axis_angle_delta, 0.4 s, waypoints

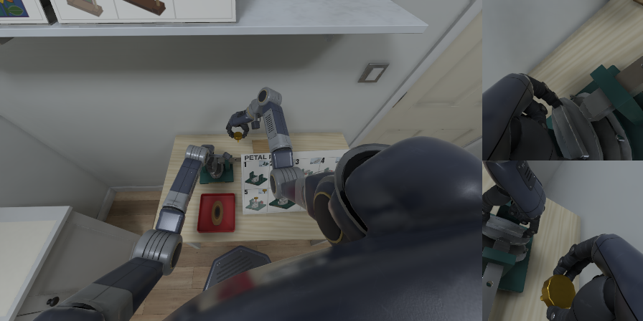R 575 -262 191, 0 0 -100, 65 76 0, 33, tips 12 23 124, 24 71 125, 6 72 125, -11 43 56, -22 41 51. L 564 -111 89, 0 3 -100, -89 46 2, 44, tips 16 -7 125, 15 -88 125, 7 -45 63, -10 -43 56, -22 -42 50. Base. Head -27 57. Camera 98 -34 787, 49 -25 -84, -46 -89 0

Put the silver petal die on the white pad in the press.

right position: 0.0 0.0 0.1; gripper: 1.8; thumb: 0.4 2.9 -1.0; index: -0.3 -1.6 -0.4; middle: -0.1 -1.6 -0.6; ring: 0.0 0.0 0.0; little: 0.1 -0.1 0.1
left position: -0.5 -1.3 -0.3; rotation: -0.43 -0.89 0.17 0.2; gripper: 2.9; thumb: 0.2 -3.3 -0.5; index: 0.3 3.4 -0.5; middle: 0.0 0.0 0.0; ring: 0.0 0.1 0.0; little: 0.1 0.0 0.0
base: 0.0 0.0 0.0
